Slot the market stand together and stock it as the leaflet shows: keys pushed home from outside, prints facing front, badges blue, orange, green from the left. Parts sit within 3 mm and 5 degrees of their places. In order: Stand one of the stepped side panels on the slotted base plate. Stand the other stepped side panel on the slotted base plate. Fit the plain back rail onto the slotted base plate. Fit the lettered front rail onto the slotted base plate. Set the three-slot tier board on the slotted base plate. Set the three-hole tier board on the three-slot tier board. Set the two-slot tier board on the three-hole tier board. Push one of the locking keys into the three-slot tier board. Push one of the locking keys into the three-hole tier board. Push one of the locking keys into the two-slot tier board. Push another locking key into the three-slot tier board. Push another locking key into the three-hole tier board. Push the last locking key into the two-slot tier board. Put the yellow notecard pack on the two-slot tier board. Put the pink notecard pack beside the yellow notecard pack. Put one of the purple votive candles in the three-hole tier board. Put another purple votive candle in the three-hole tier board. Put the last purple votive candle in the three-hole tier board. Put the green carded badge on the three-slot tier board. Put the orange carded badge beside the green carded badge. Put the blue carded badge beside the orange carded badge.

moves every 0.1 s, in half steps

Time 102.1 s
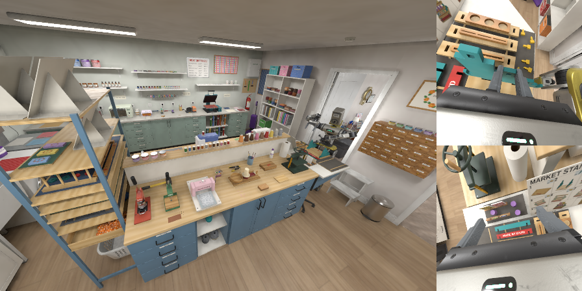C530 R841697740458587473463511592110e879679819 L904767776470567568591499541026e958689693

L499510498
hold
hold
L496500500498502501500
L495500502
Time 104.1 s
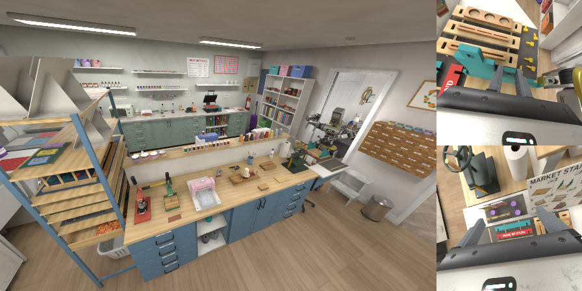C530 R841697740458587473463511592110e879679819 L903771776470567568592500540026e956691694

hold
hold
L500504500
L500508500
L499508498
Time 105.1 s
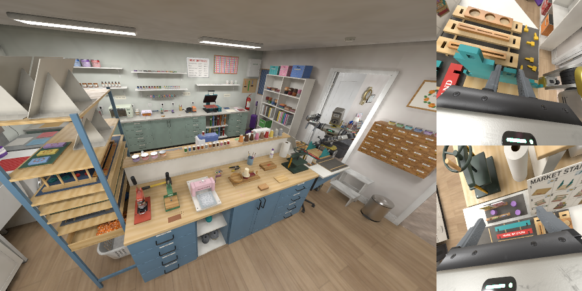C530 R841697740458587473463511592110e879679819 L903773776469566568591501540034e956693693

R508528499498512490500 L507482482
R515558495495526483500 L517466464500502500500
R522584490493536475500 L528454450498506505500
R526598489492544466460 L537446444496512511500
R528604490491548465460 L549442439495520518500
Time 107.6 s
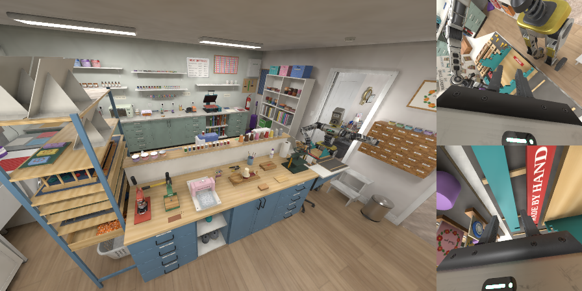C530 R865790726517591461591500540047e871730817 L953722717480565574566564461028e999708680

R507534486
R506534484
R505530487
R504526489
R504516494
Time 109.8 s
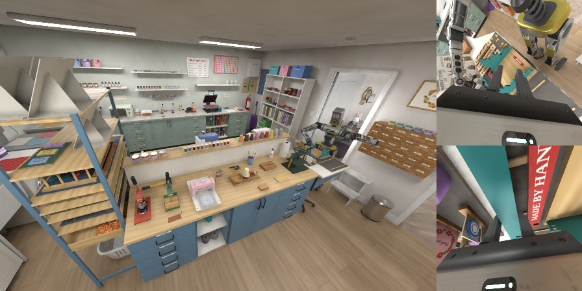C530 R867791722517591461591500541035e873731813 L952721717480565574566564461028e999708680

R508444503492486512500 L438490503494518516500e443456484
R511426506487474519500e481458530 L411486507493528523500e416440483
R517418508484462527500 L393484506491532530500e396440487
R520410511480454533500 L385484507490534533500
R525408511478452534500 L383482508490536533500
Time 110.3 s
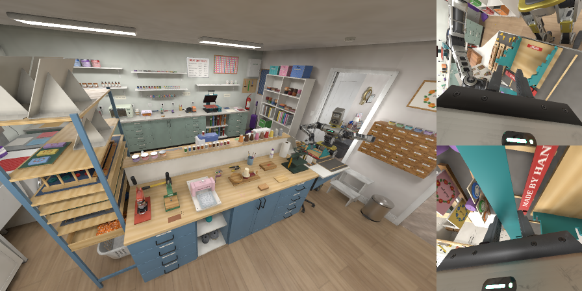C530 R870771724510588453574525562035e868721822 L929718719484566573538573443028e999694677

R530410513478452534500 L382482506490536533500
R535412515476452535500 L382484506489534533500
R544418520476452535500 L382484506489534533500
R553422525478452534500 L383482508490534533500e375490544
R553430525480456533500 L390484507491532530500e383494556
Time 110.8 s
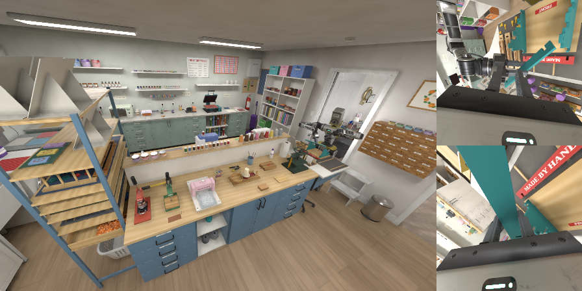C530 R883746729507577437522561576035e866713833 L894713721489569571490571430028e974689684

R550436524481460530500 L398486506491530528500
R546446521485464524500 L418502517493524523500
R539456518487470521500 L439524536495516518500
R525472511491480515500 L461538541498508510500
R511488504 L481538537
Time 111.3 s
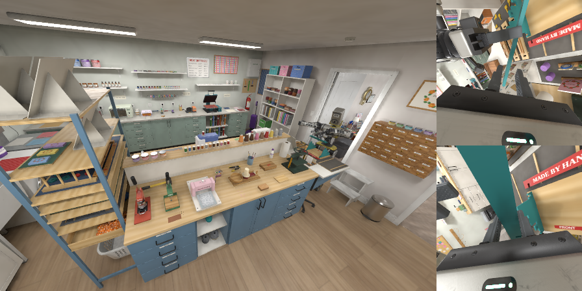C530 R892734734510571430489571570035e866710840 L876717729490571570468564430028e952692697

L493526523
L500510509
hold
hold
L500502500
L500512509499502503500
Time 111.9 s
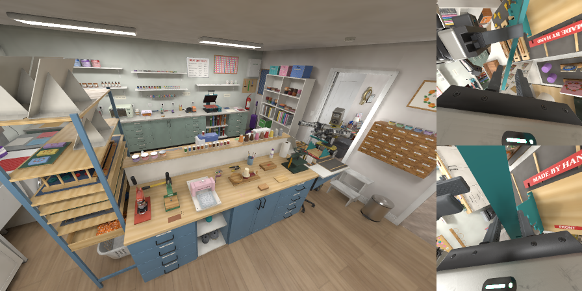C530 R892734734510571430489571570035e866710840 L876720731490571570468564430028e953693696

L500524520
L499528527
L497528528
L496524526
L498520521
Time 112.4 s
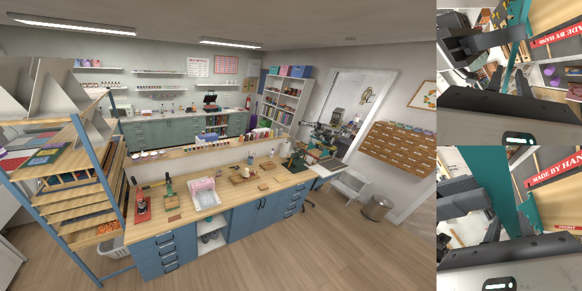C530 R892734734510571430489571570035e866710840 L875726737490571570467563430028e953695695

L499514512501500502500
L500506504
hold
L500500500
L500500500500500500472
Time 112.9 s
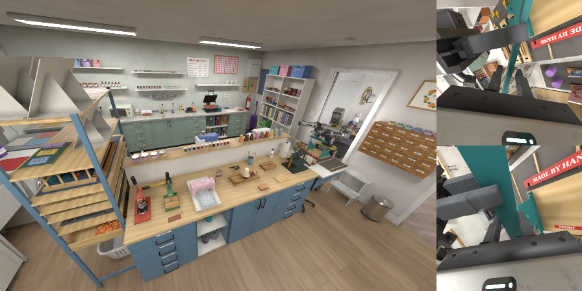C530 R892734734510571430489571570035e866710840 L875728739489571570466563430028e953696695

hold
hold
L500500500
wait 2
R500500500500500500521
hold
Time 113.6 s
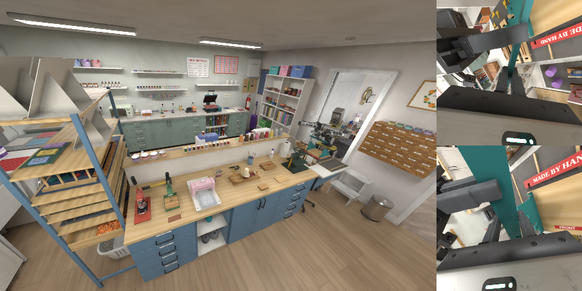C530 R892734734509571430489571570052e866710840 L875728739489571570466563430008e953696695

hold
hold
R499488512
R496470530
R495452548501500497500
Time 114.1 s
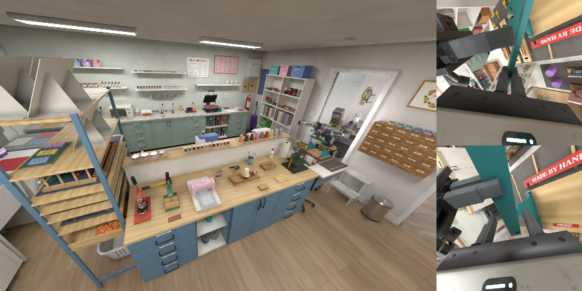C530 R892730738509571430489571570056e866708843 L875728739489571570466563430008e953696695

R493444558502502495500
R497454558507506490500
R503472551512512482500
R509488544516520471500e507484525 L493502510492506501500
R511498543521526464500 L484508529480520504500
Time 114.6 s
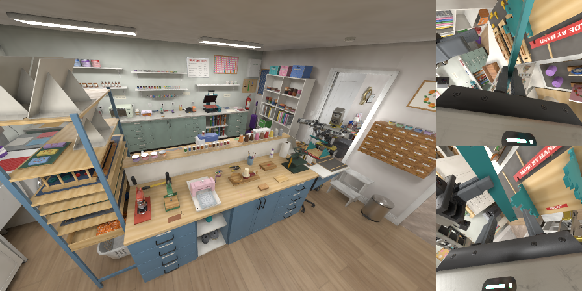C530 R892721752514575436510564576056e868704853 L874729740491573567463560429008e952696696

R512502547525528458500 L477520543469532509500
R510502548528530455500 L479534542463538510500
R505502546528532455472 L488546532461540511500
R500502544528532455500 L497558523462540513500e472490545
R493500544528532455500 L503570516462540513500e482490534
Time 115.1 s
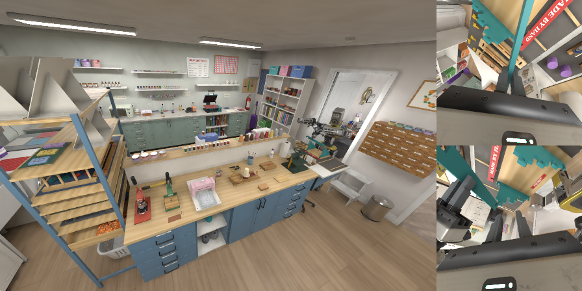C530 R894722765531581449554529579028e869704859 L871741749502592539432530433008e941693711

R486500543528532455500 L507576510459540512500e485496526
R479500538527532453500 L511582506459540512500e488502518
R474500531527532453500 L513586505461540511500e490504517
R469498525528532455500 L526588504466536508500e495502509
R464496518526532456500 L542590501475526507500e503502492
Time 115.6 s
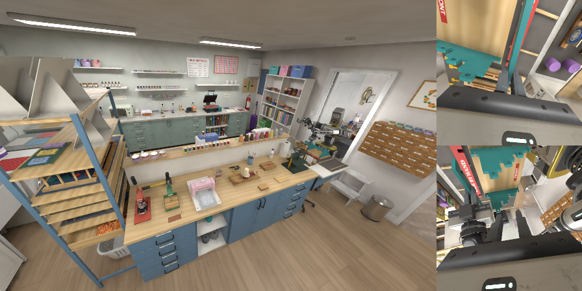C530 R887721774551574457578481559028e870706864 L876764751501600504410502457008e938693716

R462498513526532456500 L552586499486514504500e509504481
R459498507528532455500 L554576498496506502500
R462498504526528460500 L540562497
R469498503522524466500 L522550499
R479496503514516476500 L506532499
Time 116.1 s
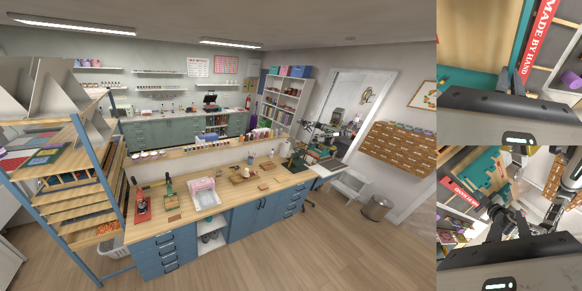C530 R877720776566562457575441529028e870707863 L886782750499600501408500461008e939696712

R490498502 L501514502
R498500501502502499500
hold
hold
L500500500501498493500
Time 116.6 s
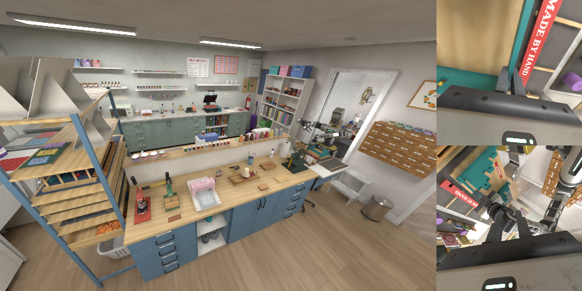C530 R877720776566561457574439527028e869708862 L886783751500600501408500460008e939697712

L501504502502498486500
L501506502503500488500
L500508500
L497506497500500500500
L495504498
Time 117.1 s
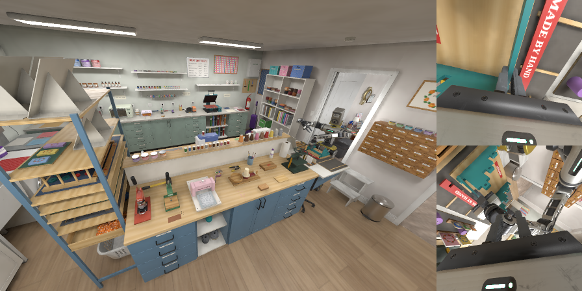C530 R877720776566561457574439527028e869708862 L886785751507600503409507460008e937701713

L500502500497500503500
L505504502498500505500
L503506501497500508500
L500510500497500508500
L500512500496500506500
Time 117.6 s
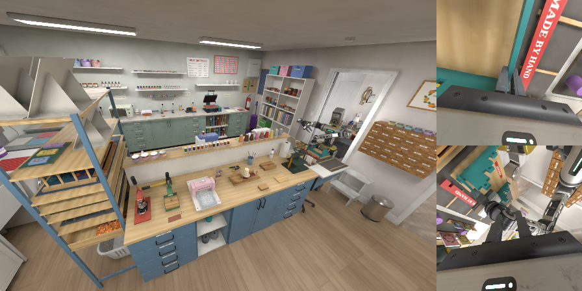C530 R877720776566561457574439527028e870708862 L886787751501600500408501460008e938699713

L500514500
L500516500
L500516500
L500510500
hold
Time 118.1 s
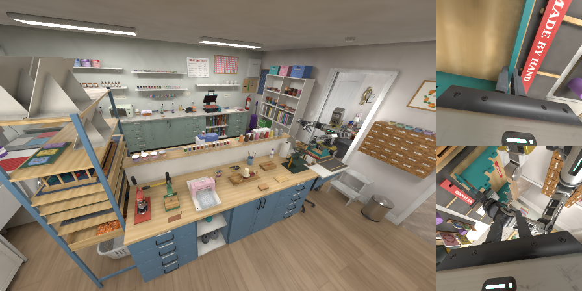C530 R877720776566561457574439527028e869708862 L886790751500600499408500460008e937701713

hold
hold
L500510500
L500520500
L500518500
L499506498501500502514
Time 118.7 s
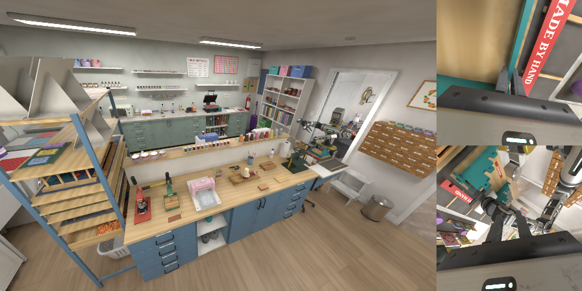C530 R877720776566561457574439527028e869708862 L886793751500600499408500460008e937703714

hold
hold
hold
R500496500502502499500 L500496500
R501476497515514494500 L501472502
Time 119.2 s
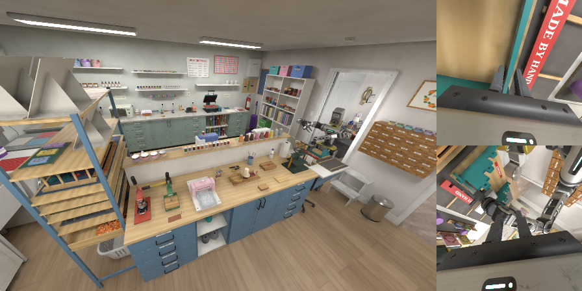C530 R877720776566561457574439526028e870707862 L886793751499600500408499460022e937703713

R503456497530526489500 L499448498
R504450498532528488500e503456488 L487444482
R504458498528524490500e504462489 L477456462499500498525
R501476497517514495500 L462480445
R499492498 L457502438
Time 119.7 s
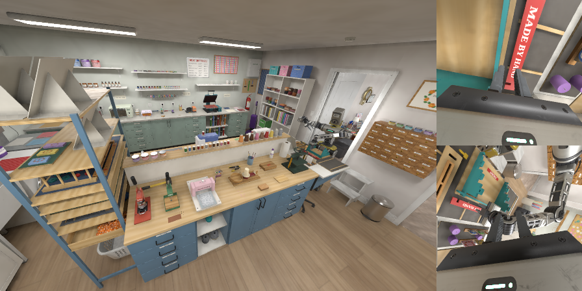C530 R877710776563566459571430495028e870699860 L881781743500600499408500460022e939699711

L472526456
L487536482
L497526497
hold
hold
hold
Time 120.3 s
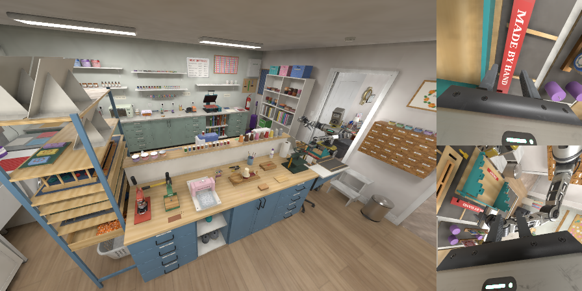C530 R877710775563566459571430495028e870699860 L877787737500600499408500460047e938705711

hold
hold
L500516500500498500500
L502532499
L503540501
L500538500e494518507
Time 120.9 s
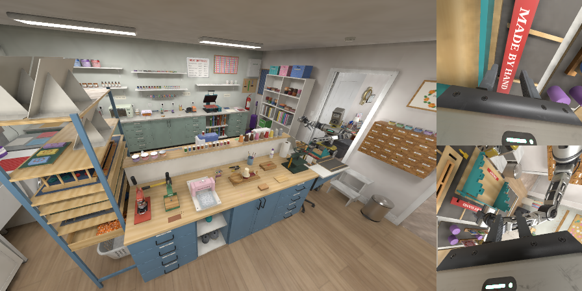C530 R877710775563566459571430495028e870699860 L877793737500600499409500459047e937708711

L500536500e494518507
L500530500e497518503
L500518500e497510503
L498508501
hold
